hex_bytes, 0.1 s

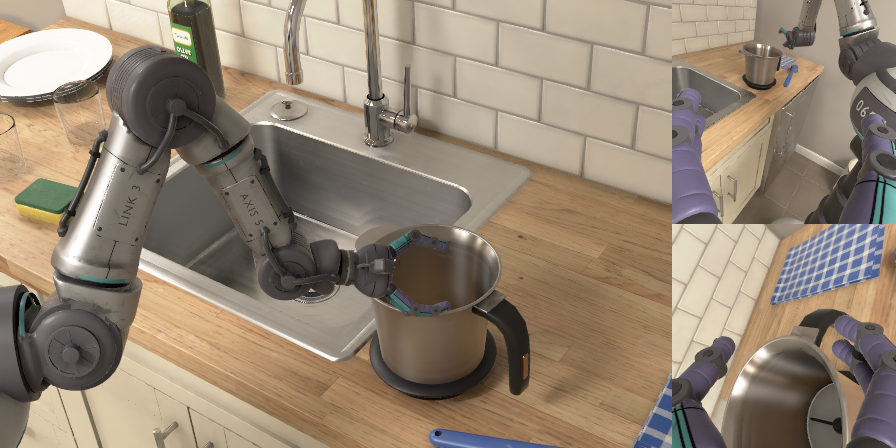R 54 720 858, 94 30 14, -10 66 -75, 54, tips 0 -33 96, 8 32 96, -8 32 97. L -612 611 983, 98 7 -16, -15 -11 -98, 83, tips 0 50 96, 8 -49 97, -8 -49 97. Camera 934, -5 60 80, 100 8 0

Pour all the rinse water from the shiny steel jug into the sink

8168668428C37F778358F800800800800800800800800800800800800800800800000800800800800800800800800800
